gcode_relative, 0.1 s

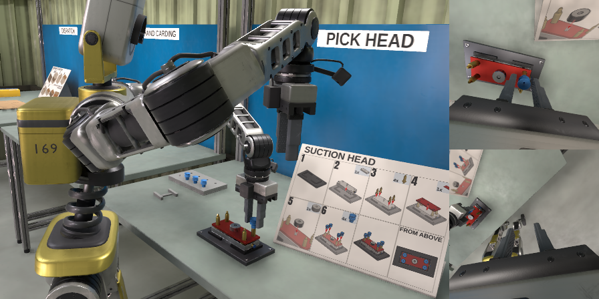R 379 -278 373, 0 0 -100, 0 -100 0, 40. L 414 18 89, 0 0 -100, 50 -87 0, 32. Base. Camera 133 -929 563, 19 94 -27, 98 -19 3

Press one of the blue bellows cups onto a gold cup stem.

T2 G91 G1 X0.0 Y0.0 Z0.0 A0.0 B0.0 C0.0 S32.1
